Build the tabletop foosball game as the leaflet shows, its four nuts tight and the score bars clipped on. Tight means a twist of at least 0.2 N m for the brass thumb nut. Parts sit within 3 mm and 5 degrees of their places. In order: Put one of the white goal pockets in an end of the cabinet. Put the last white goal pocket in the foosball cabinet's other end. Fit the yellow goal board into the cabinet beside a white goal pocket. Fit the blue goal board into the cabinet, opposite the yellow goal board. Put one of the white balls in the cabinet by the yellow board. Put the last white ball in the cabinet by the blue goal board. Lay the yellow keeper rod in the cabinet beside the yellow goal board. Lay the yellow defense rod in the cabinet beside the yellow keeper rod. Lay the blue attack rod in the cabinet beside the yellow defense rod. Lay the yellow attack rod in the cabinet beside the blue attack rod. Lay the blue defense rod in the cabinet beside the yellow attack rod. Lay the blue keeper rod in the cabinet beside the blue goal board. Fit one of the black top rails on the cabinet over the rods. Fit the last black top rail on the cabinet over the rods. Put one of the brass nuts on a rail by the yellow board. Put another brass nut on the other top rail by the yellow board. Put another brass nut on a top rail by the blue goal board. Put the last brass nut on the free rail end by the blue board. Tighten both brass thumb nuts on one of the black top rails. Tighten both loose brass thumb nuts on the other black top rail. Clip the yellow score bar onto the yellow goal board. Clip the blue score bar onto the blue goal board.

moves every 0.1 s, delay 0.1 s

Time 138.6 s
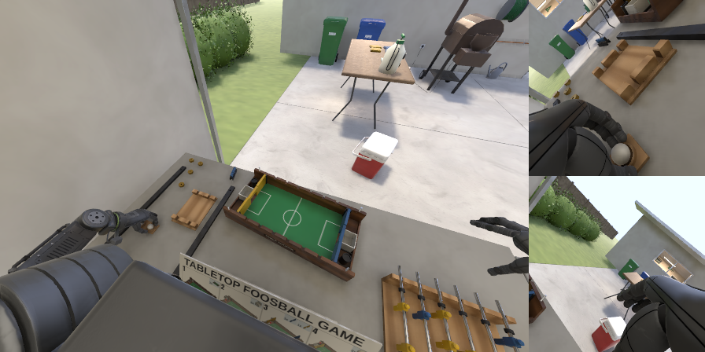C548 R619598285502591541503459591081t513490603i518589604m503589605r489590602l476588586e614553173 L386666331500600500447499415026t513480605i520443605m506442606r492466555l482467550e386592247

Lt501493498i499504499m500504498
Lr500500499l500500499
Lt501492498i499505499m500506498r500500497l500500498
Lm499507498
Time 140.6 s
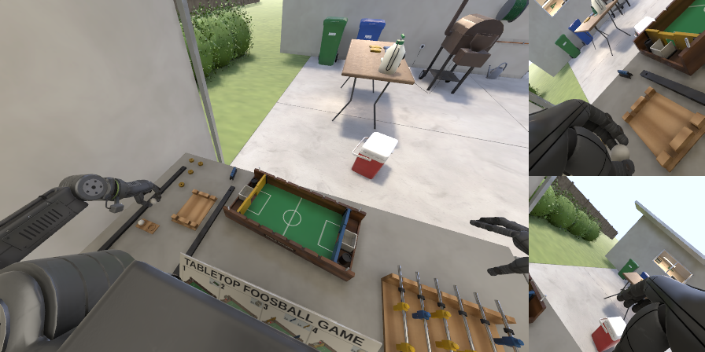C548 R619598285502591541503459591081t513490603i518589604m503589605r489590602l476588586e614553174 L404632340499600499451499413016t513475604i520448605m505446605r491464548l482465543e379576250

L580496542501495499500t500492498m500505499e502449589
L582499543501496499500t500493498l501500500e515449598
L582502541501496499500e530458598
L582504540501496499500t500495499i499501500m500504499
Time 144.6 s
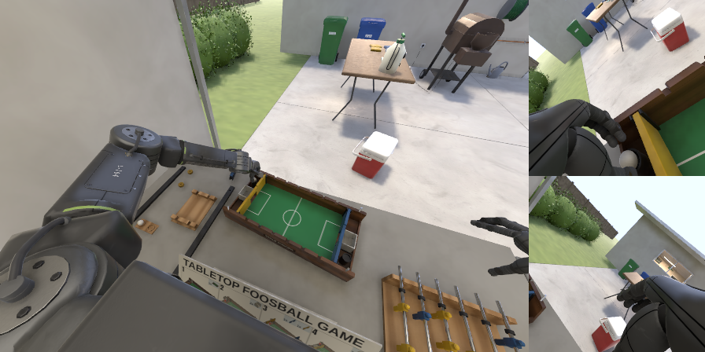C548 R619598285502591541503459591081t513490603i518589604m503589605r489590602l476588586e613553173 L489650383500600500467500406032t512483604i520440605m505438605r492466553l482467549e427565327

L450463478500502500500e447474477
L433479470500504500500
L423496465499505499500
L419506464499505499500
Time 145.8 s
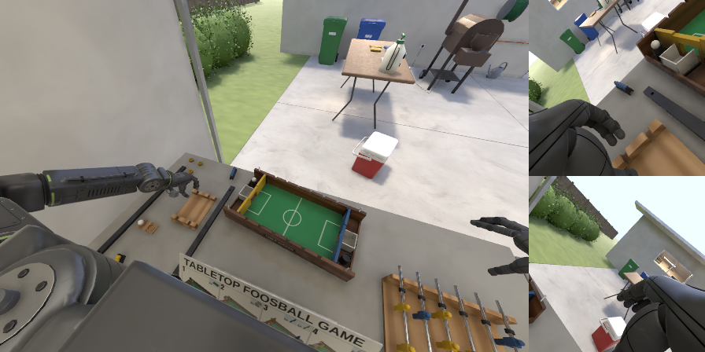C548 R619597285502591541503459591081t513490603i518589604m503589605r489590602l476588586e614553173 L423644356501600500455500411035t512484604i520437606m505437605r492466555l482467550e381558284

L419510469500504501500
L422509470501504500500
L430508471501504499500
L438508473501505499500
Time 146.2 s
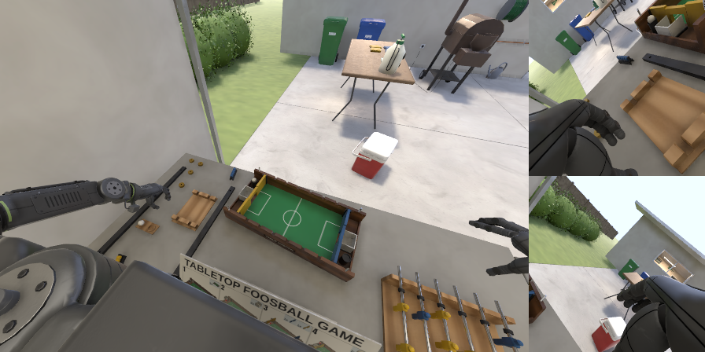C548 R619598285502591541503459591081t513490603i518589604m503589605r489590602l476588586e614553173 L396649347500600499451499413035t512484604i520437606m505437605r492466555l482467550e377559270

L449507476
L460506481500503500500
L472505486e501514490
Le501509494
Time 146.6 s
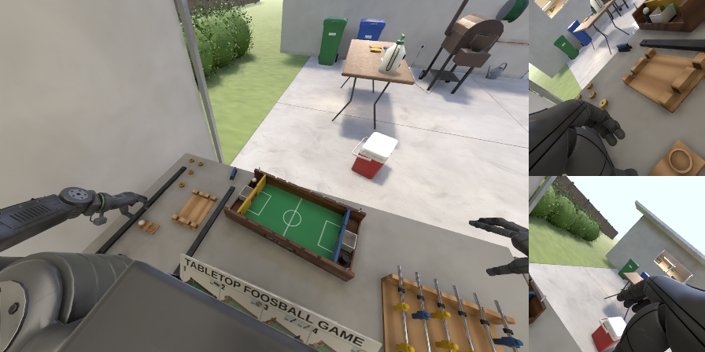C548 R619598285502591541503459591081t513490603i518589604m503589605r489590602l476588586e614553174 L378651339501600500448501415035t512484604i520437606m505437605r492466555l482467550e377566261

hold
hold
hold
hold
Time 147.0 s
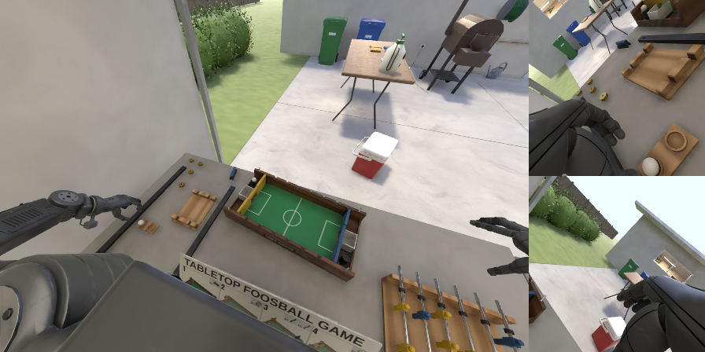C548 R619598285502591541503459591081t513490603i518589604m503589605r489590602l476588586e614553173 L374651337501600500447500415035t512484604i520437606m505437605r492466555l482467550e377568259

L500510497500500501500
L500517494501501501500e503516497
L499520494502502501500e514550481
L500523495501501501500e526575476
L502526496499499500500e529572483
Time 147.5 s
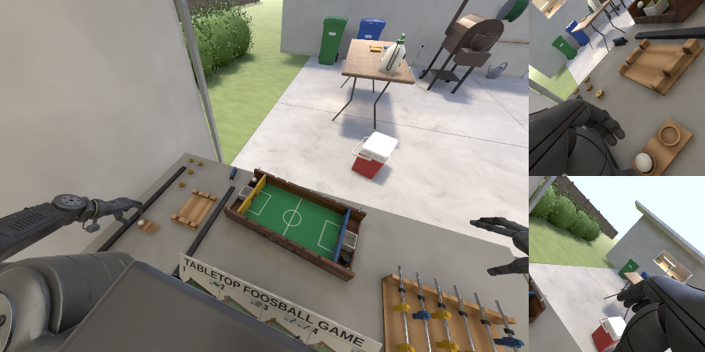C548 R619598285502591541503459591081t513490603i518589604m503589605r489590602l476588586e614553173 L373655336500600501446501416035t512484604i520437606m505437605r492466555l482467550e378573258

L503527497e523549496
L502524499
L501518500
hold
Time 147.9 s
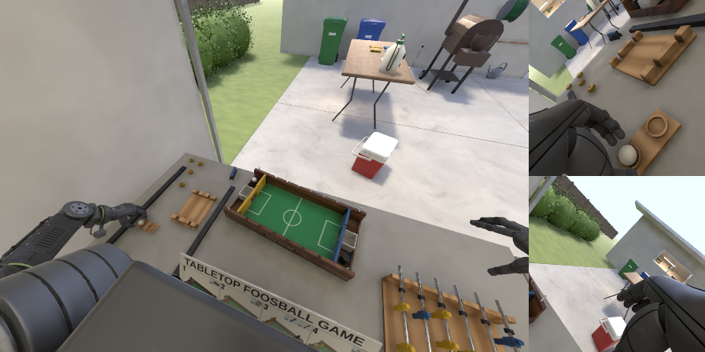C548 R619598285502591541503459591081t513490603i518589604m503589605r489590602l476588586e614553173 L374663335500600500447500415035t512484604i520437606m505437605r492466555l482467550e385592254

hold
hold
hold
hold
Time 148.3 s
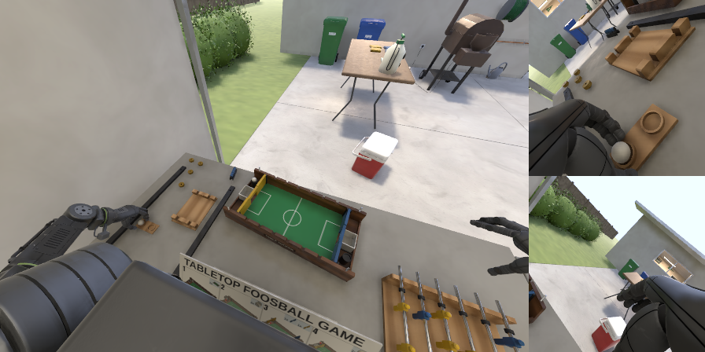C548 R619598285502591541503459591081t513490603i518589604m503589605r489590602l476588586e614553173 L374666335500600500447500415035t512484604i520437606m505437605r492466555l482467550e386594255

L500500501
L500500502
L500500502
hold
hold
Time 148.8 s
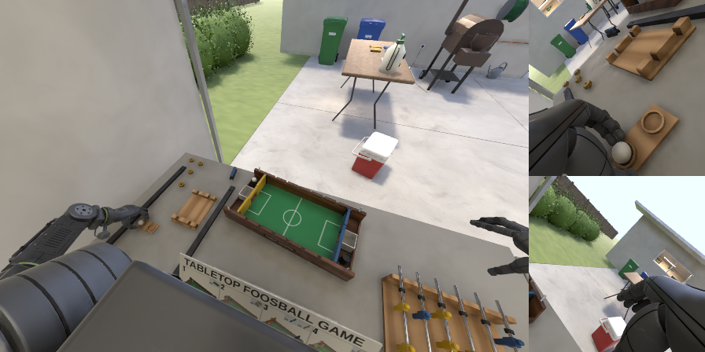C548 R619598285502591541503459591081t513490603i518589604m503589605r489590602l476588586e614553173 L374666335500600500447500415035t512484604i520437606m505437605r492466555l482467550e386594255

hold
Lt500495500i500506500m500505500
hold
Lt500495500i500506500m500505500
Lt500496500i500505500m500505500
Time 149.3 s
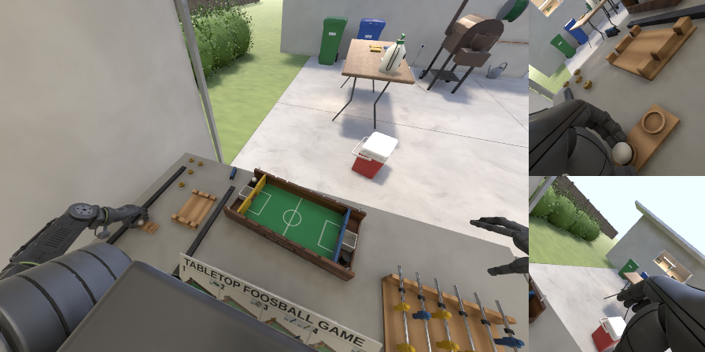C548 R619598285502591541503459591081t513490603i518589604m503589605r489590602l476588586e614553173 L374666336500600500447500415028t512481604i520442606m505440605r492466555l482467550e386594256

Lt500496500m500505500
L500500500t500496500i500501500
Lt501494498i500505498m500503498
Lr500500498l500500499
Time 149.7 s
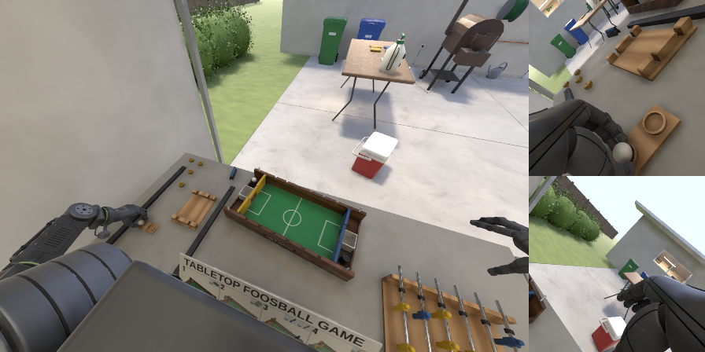C548 R619598285502591541503459591081t513490603i518589604m503589605r489590602l476588586e614553173 L374666336500600500447500415019t513477604i520444606m505445606r492466555l482467550e386594256

L500500499t501493499i499507499m500504499l500500498
L500499499t500493499i499506499m500505499r500500497
L500498499t501492499i499507499l500500498
L500498499t501491497i499507498m500506498r500500498
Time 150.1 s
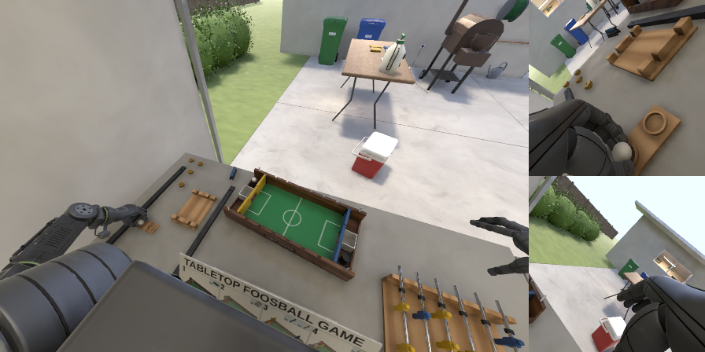C548 R619598285502591541503459591081t513490603i518589604m503589605r489590602l476588586e614553173 L374666336500600500447500415017t512475604i520446606m505445605r492466553l482467548e386594256

L500497499t501490497i499508498r500499498l501499498
L501494499t501489496i499509497m499507497
L501486499t501492498i499507498m499506498r500500498l501499498
L501475499t502494498i499506498m500504498r500500498l500500498
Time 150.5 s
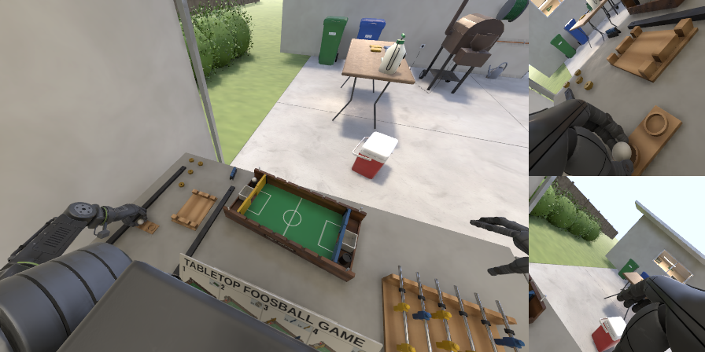C548 R619598285502591541503459591081t513490603i518589604m503589605r489590602l476588586e614553173 L374665336500600500447500415015t512475604i521447605m505447605r492465551l482466546e386593255

L501458499t502494499i499505499m500503499l500500498
L503438499i499504499m500502499r499499498
L513428500500501500500l500499499
L530430501500503500500t501494499
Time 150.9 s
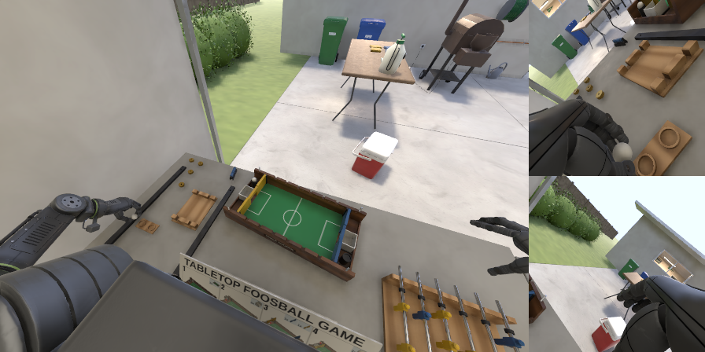C548 R619598285502591541503459591081t513490603i518589604m503589605r489590602l476588586e614553173 L374651336500600500447500415016t513476604i520447606m505447605r492465548l482466544e383587251

L550444500500504499500t500495499m500501500e494479483
L568461498500505499500t500496499i499503499r500500501l500500501e497487486
L581477495500505499500t500497499m501500500r500500502l500501502e499492491
L589489494500506499500i499502499r500500503e498494499
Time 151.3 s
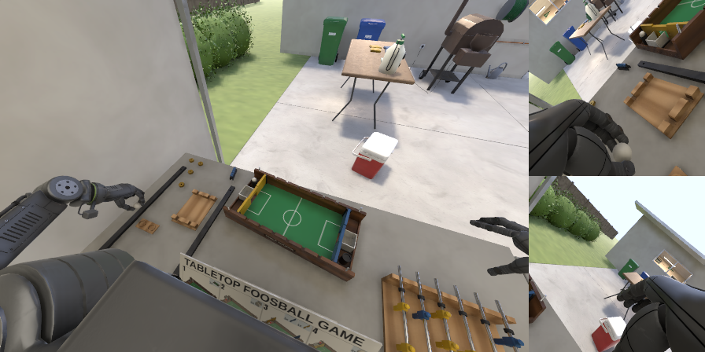C548 R619598285502591541503459591081t513490603i518589604m503589605r489590602l476588586e614553173 L390633336499600500444500417017t512476604i520447606m505447605r491465548l482465544e380579246

L592496494500506499500t501498499r500501502l501501502e497495509
L593498496500506499500t501494499i500503500m500501500e496495522
L591498497500506499500t501491498i500505499m499503499e492482537
L590499497500506499500t501488497i499506498m499504498r500499498l500499499e491470554
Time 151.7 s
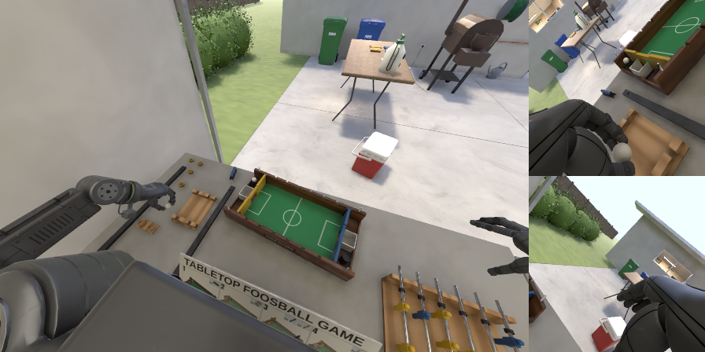C548 R619598285502591541503459591081t513490603i518589604m503589605r489590602l476588586e614553173 L419631334499600500439499421017t513476604i520447606m506446605r491466551l482466546e379577247

L589501496500506498500t501491498i499506498m500504499l500500498e494459571
L588502496500507498500t501493498m500503499l500500498e503456586
L587501494500507498500t501494499i499504499m500502500r500499498l500499499e515457596
L587500491500507498500t501495499e530465599
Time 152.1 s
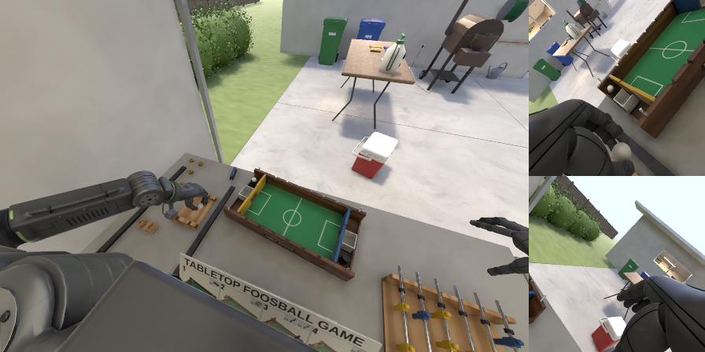C548 R619598285502591541503459591081t513490603i518589604m503589605r489590602l476588586e614553173 L447632333499600500434499425016t513475604i520447605m505447605r491465549l482466544e377566268

L590499488500507498500r500500499
L592499485500507498500t501496499i500503499m500501499r500501501l500500501
L593500482500507498500t500497499r500501502l501501501
L593502479500506498500i500502500r500501502l501501502e576515574
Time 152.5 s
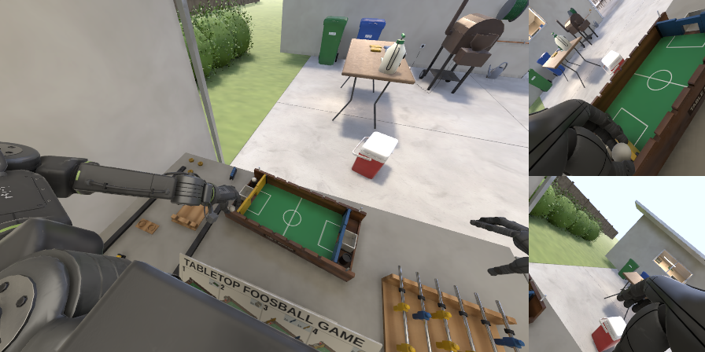C548 R619598285502591541503459591081t513490603i518589604m503589605r489590602l476588586e614553173 L476632330499600499428499430017t513476604i520447605m505447605r492465548l482465544e389555300

L591502475500506499500t500496499m500501500r500500502
L588500472500506499500t501492498i499504499m500502499r500500501
L586497471501506499500i499505498m500503499r500499499l500500499e587518542
L585493470501506499500e591513532
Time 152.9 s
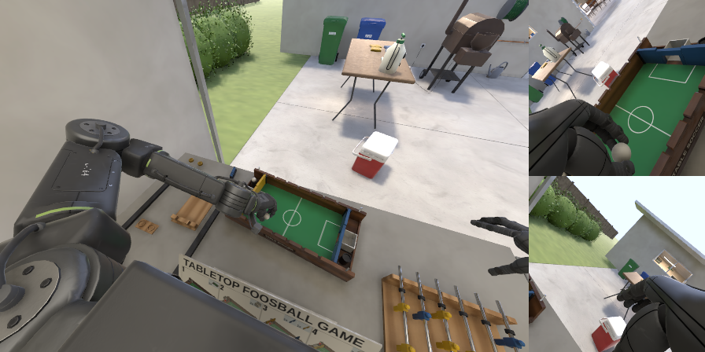C548 R619597285502591541503459591081t513490603i518589604m503589605r489590602l476588586e613553173 L505632322499600499424499436016t513475604i520447606m505446605r492465551l482466546e415559322

L584493469501506499500i499504499e593511522
L583497468500506499500t501492498i499505499m500503499r500500499l500499499e593511512
L582499467500506499500t501491498m500504499r500500498l500499499e590512503
L581499468500506499500l500499499e587509495
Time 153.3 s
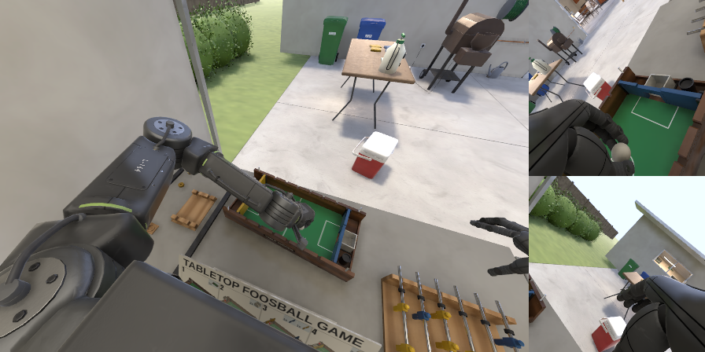C548 R619598285502591541503459591081t513490603i518589604m503589605r489590602l476588586e613553173 L532631312499600499419499441016t513475604i520447605m505447605r492465549l482465544e444563331

L580502468501506499500t501492498m500503499l500500499e583511487
L579510469501506499500t500494499i499504499e580514479
L568524473501505498500t500495499m500502500e566522475
L549539480500504498500t500497499i500503499m500501500r500500501l501501501e548529475
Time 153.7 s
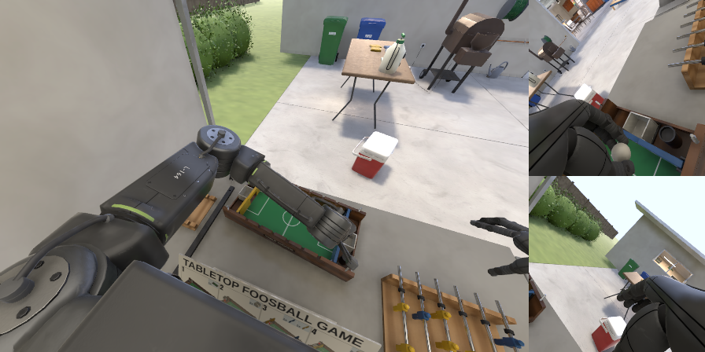C548 R619598285502591541503459591081t513490603i518589604m503589605r489590602l476588586e613553173 L558633302499600499416499446016t513476604i520447606m505447605r492464548l481465543e472567328

L527545489i500502499r500501502l501501502
L510543496t500498500r500501503l501501503
L501532500r500501503
L499519501t501495499m500502499
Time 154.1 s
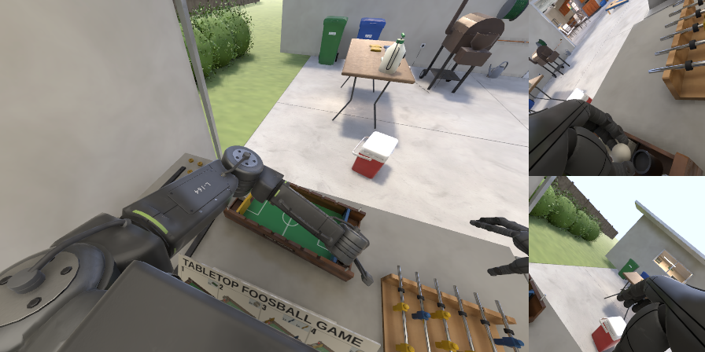C548 R619598285502591541503459591081t513490603i518589604m503589605r489590602l476588586e613553173 L567647298500600499414499449017t512477604i520448605m505446605r492465550l482466546e484576321

L499508500501500500500t501495499
Lt501496499m500501500
Lt500497499
Lr500500501l500500501
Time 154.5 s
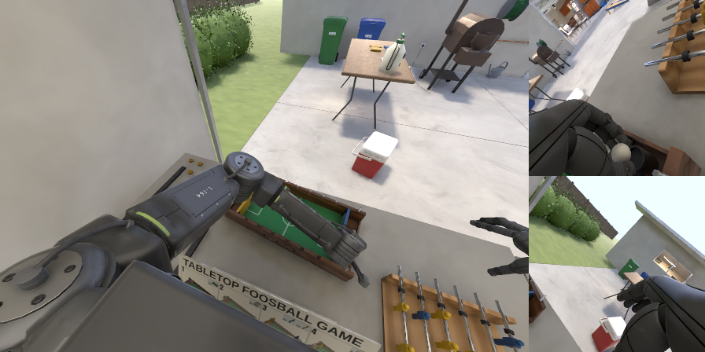C548 R619598285502591541503459591081t513490603i518589604m503589605r489590602l476588586e613553173 L567650298500600499414500449017t513476604i520447605m505446605r492466551l482466546e484579320

Lt500498499
Lt501496499
L498499501t501495499m500502499
Lr500500499l500500499
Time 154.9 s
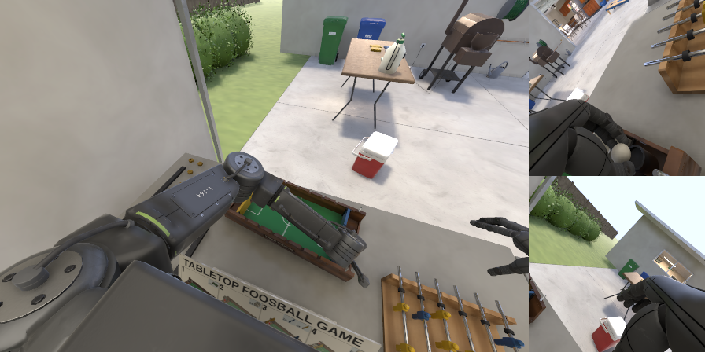C548 R619598285502591541503459591081t513490603i518589604m503589605r489590602l476588586e613553173 L567650298500600499414500449017t513476604i520447605m505446606r492466552l482467547e484579320

Lt500494499
Li499503500
Lr500499499
Ll500500499
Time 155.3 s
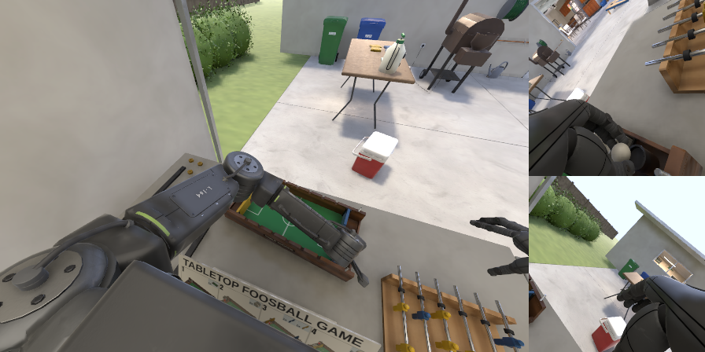C548 R619598285502591541503459591081t513490603i518589604m503589605r489590602l476588586e613553173 L567650298500600499414500449016t513475604i520447606m505446605r492466551l482467546e484579320

Lt501496499
L499500499t501497499i500502499
L500504498t501498499m500501499l501500501
L501508497t500498500r500501501
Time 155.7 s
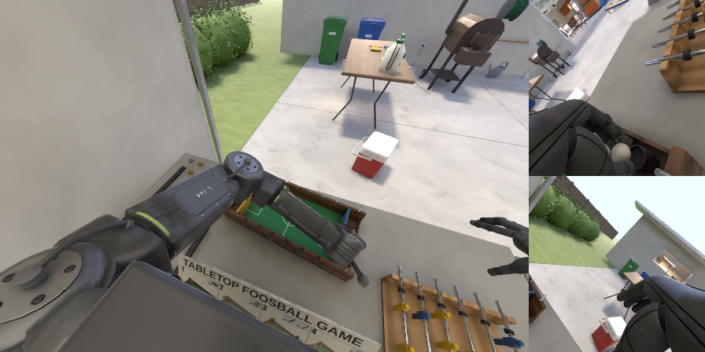C548 R619598285502591541503459591081t513490603i518589604m503589605r489590602l476588586e613553173 L567650298500600500414500449017t513476604i520447606m505446605r492465551l482467546e484579320

L501510497t500496500
L501510498t500494499i500503500m500502500
L499507499t500493498r500500499l500500499
Lt500495499
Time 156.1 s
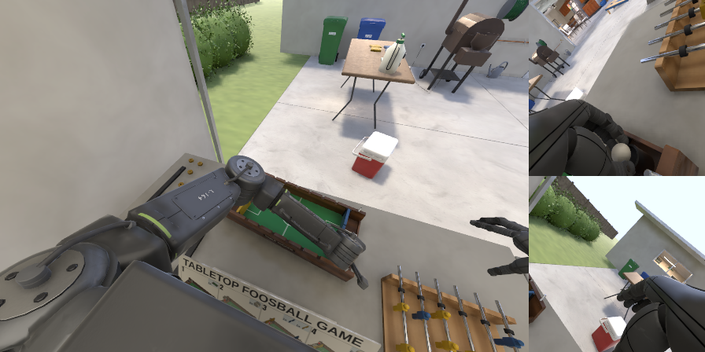C548 R619598285502591541503459591081t513490603i518589604m503589605r489590602l476588586e613553173 L568654298500600500414500449016t513476604i520447606m505446605r492466552l482467547e485581319

Lt501496499i499503499
L499500499t501497499m500502499
Lt501498499i499502499r500500501l500500501
hold
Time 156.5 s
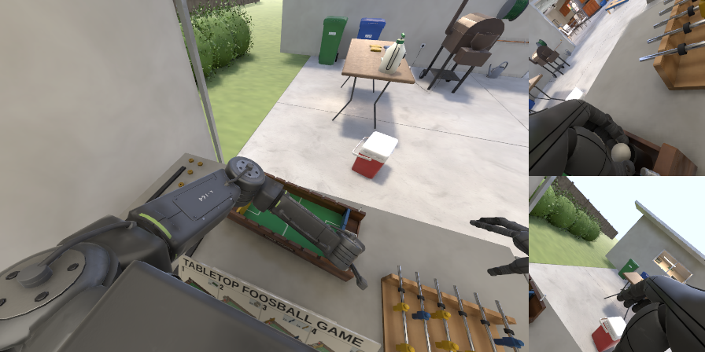C548 R619598285502591541503459591081t513490603i518589604m503589605r489590602l476588586e613553173 L568654298500600500414500449017t513476604i520448606m505446605r492466551l482467546e485582318

Lt500499500i500501500m500501500r500500502l500500502
Lt500495499i500502499
hold
Lm500502500r500500499l500500499
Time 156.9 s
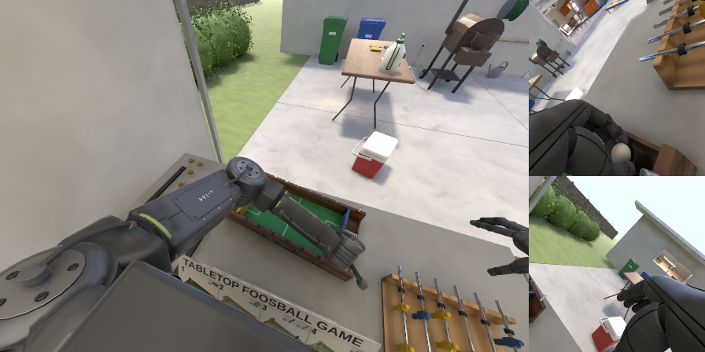C548 R619598285502591541503459591081t513490603i518589604m503589605r489590602l476588586e613553173 L568654297500600500414500449017t513476604i520448605m505447605r492466552l482467548e485582318

Lt501494499
Li499503500r500500498
Rr500497501 Lm500502499l500499499
Ri501500500m501500500r500480500l501490505 Li499503499
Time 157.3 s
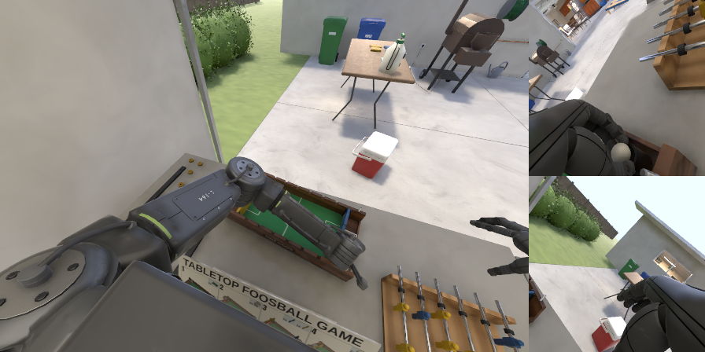C548 R619598285502591541503459591081t513490603i518589604m503589605r489590602l476588586e613553173 L568654297500600500414500449016t513476604i520447606m505447605r492466551l482467546e485582318

Ri502500500r501451484l504464503
Rm502500500r502449462l506447484
Rr502467457l505457462
Rl502481463
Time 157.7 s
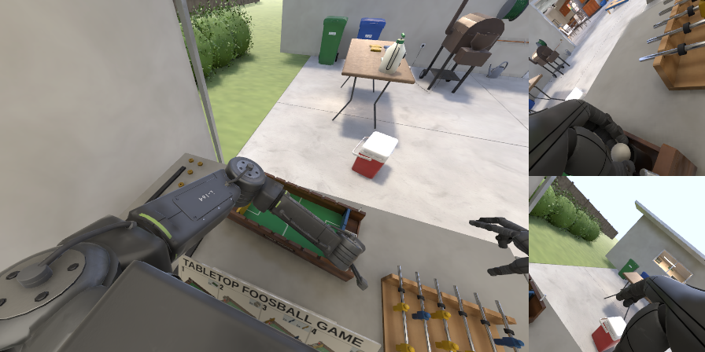C548 R619598285502591541503459591081t513490603i519589604m505589605r491537577l481541582e613553173 L568654297500600500414500449016t513476604i520448605m505447605r492466550l482466546e485582318

Rl500498479
Rl500500495
Rr500501497l500501497 Lt500496499i500502500m500501500
Rr500501497 Lt500499500i500501500
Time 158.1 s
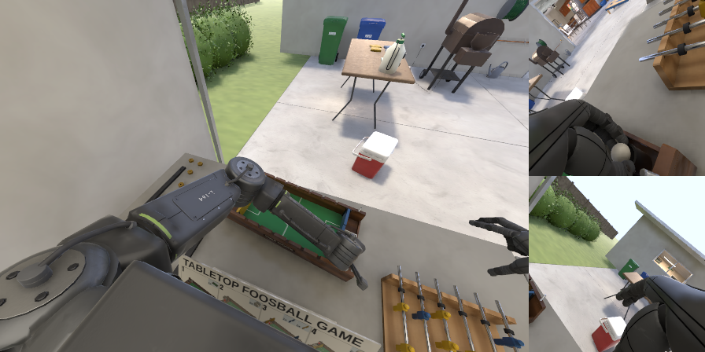C548 R619598285502591541503459591081t513489603i520589604m505589605r492533558l482532552e613553173 L568654297500600500414500449016t513476604i520448605m505447605r492466550l482466546e485582318

Rl500500499 L499499500t500501500i500499500m500499500
Rl501500500 L500499500t500502500i500498500m500498500
L500497499t500502500i500497500m500497500
L500494499t500503500i500497500m500497500
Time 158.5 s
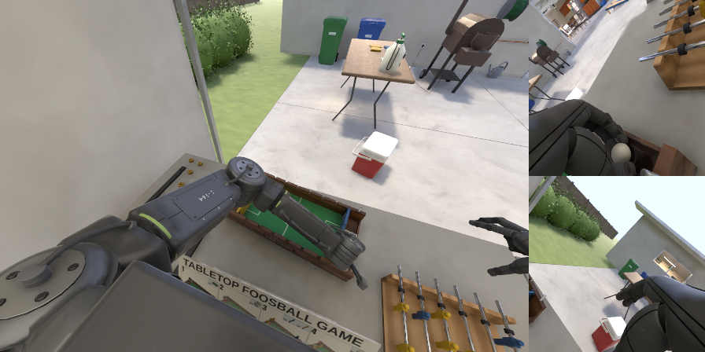C548 R619598285502591541503459591081t513489603i520589604m505589605r492534556l482533551e613553173 L568654298500600500414500449019t513478604i520446606m505445605r492466550l482466546e485582318

L499489498t500506500i500492500m500493500r500500501l500500501e503491502
L499480499t500506500m500493500r500501502
L499469500r500501504l500500501
L499455502l500500501
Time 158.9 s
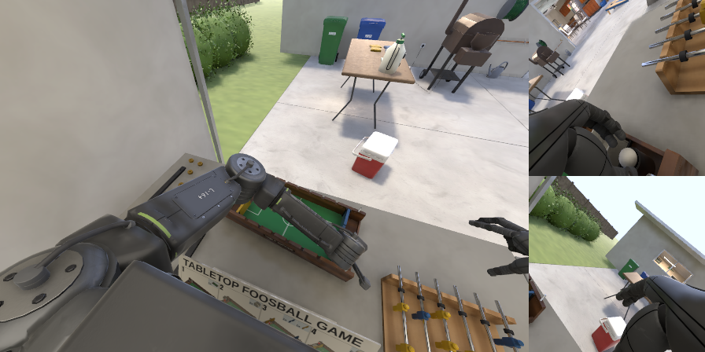C548 R619598285502591541503459591081t513489603i520589604m505589605r492534556l483533550e613553173 L568650297500600500414500449032t513483604i520438606m505438605r492466552l482466547e485580319

L499448502i500499500r500500503l501501503e499468511
L499450501
L499460500
L499475499
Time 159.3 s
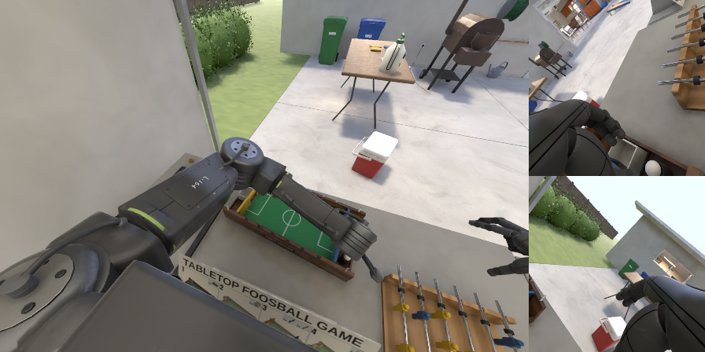C548 R619598285502591541503459591081t513489603i520589604m505589605r492534556l483533550e613553173 L568635298500600500414500448035t513484604i520437606m505437605r492467555l482467549e484571322

hold
hold
hold
hold
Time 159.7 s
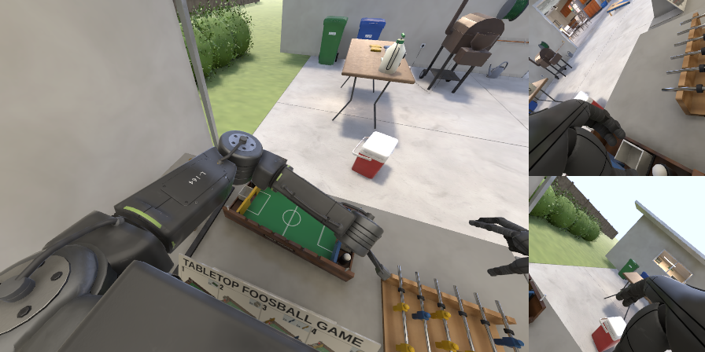C548 R619598285502591541503459591081t513489603i520589604m505589605r492534556l483533550e613553173 L569630298500600500414500449035t513484604i520437606m505437605r492467556l482467550e484567323

hold
R497499500500501502500
R495498501501501505500
R491496503502503511500
R488494504504504517500
R485491506505506524500e502503501
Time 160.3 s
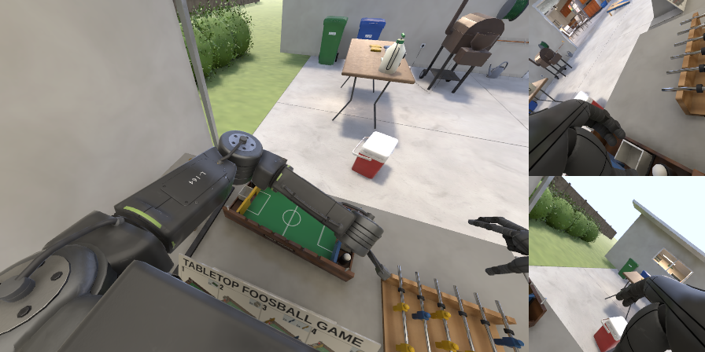C548 R618597285498591542507459591081t513489603i520589604m505589605r492534556l483533550e613553173 L569630298500600500414500449035t513484604i520437606m505437605r492467556l482467550e484567323

R483488507506508531500e500504502
R482484509507510538500
R482480510508512544500
R485477512508515549500
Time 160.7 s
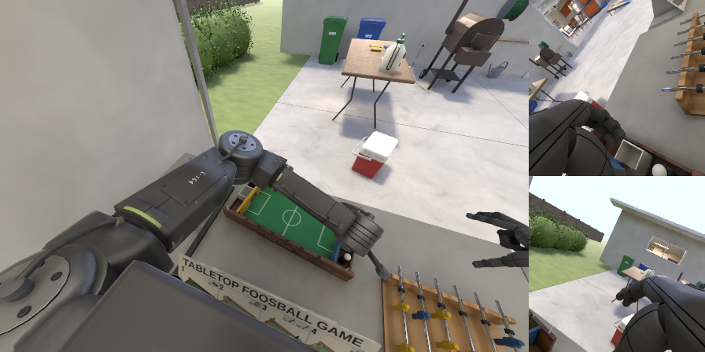C548 R612594288474584548527458587081t513489603i520589604m505589605r492534556l483533550e613554173 L569630298500600500414500449035t513484604i520437606m505437605r492467556l482467550e484567323

R490474513508518554500
R497473513508520560500
R505474513508523564500
R514476512507525568500
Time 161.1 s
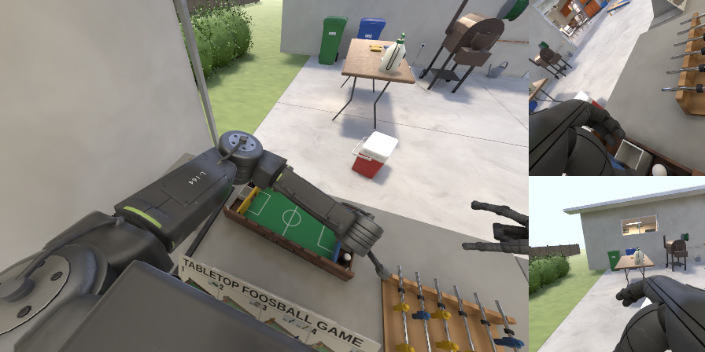C548 R608585292443553563562478575081t513489603i520589604m505589605r492534556l483533550e614554174 L569630298500600500414500449035t513484604i520437606m505437605r492467556l482467550e484567323

R523482510505528571500e503500505
R531490507504531574500e503502505
R537502504502534576500e503503505
R539515499499536578500e503503505
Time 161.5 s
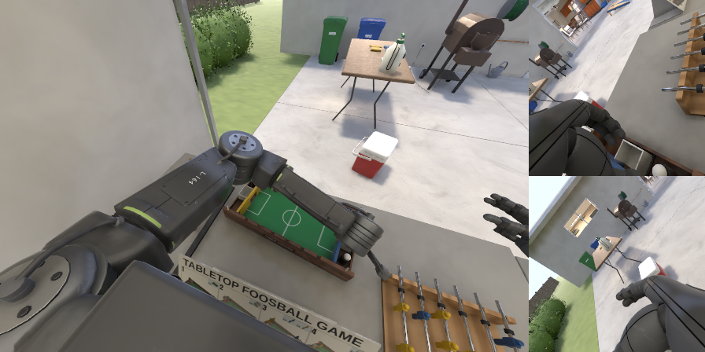C548 R613578296441506580579524557081t513489603i520589604m505589605r492534556l483533550e614555176 L569630298500600500414500449035t513484604i520437606m505437605r492467556l482467550e484567323

R538529494497538579500e503503505
R533542488494539579500e503502505
R526553481491540578500e503501505
R517559474489541577500e502501504
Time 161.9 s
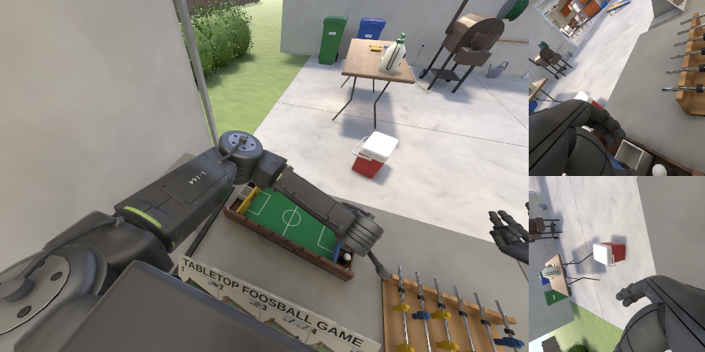C548 R629583296498473596538589526081t513489603i520589604m505589605r492534556l483533550e615556177 L569630298500600500414500449035t513484604i520437606m505437605r492467556l482467550e484567323

R507562468487543575500e501502501
R499559463487544573500
R492553459487544571500
R488544457488545569500
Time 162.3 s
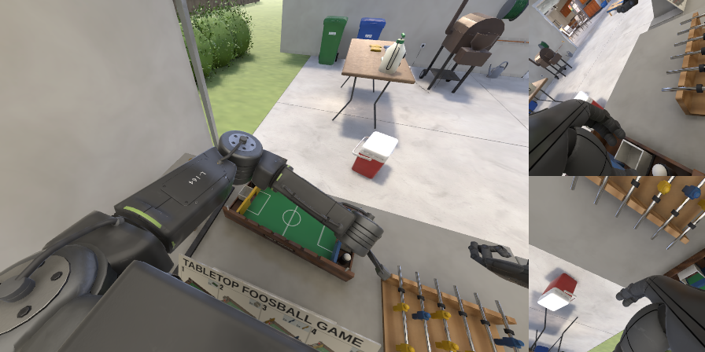C548 R636601288548501588473595514081t513489603i520589604m505589605r492534556l483533550e615557177 L568630298500600500414500449035t513484604i520437606m505437605r492467556l482467550e484567323

R484533459490545566500e494501490
R482522463492544563500
R481512468493542559500
R481504473495539555500
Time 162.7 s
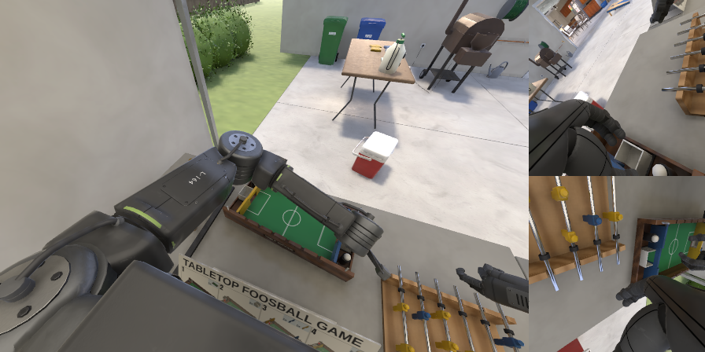C548 R632619272561562549421549537081t513489603i520589604m505589605r492534556l483533550e613557174 L568630298500600499414500449035t513484604i520437606m505437605r492467556l482467550e484567323

R482496479496536551500
R483491485498532546500
R485487489499528542500
R487485492499524536500
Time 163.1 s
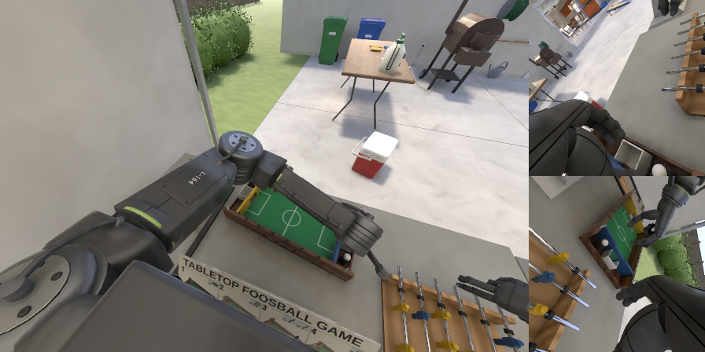C548 R625621264530592526428504569081t513489603i520589604m505589605r492534556l483533550e611557170 L568630298500600499414500449035t513484604i520437606m505437605r492467556l482467550e484568323

R490485494500519531500
R492486496500515525500
R494489498501511519500
R496492499500507513500
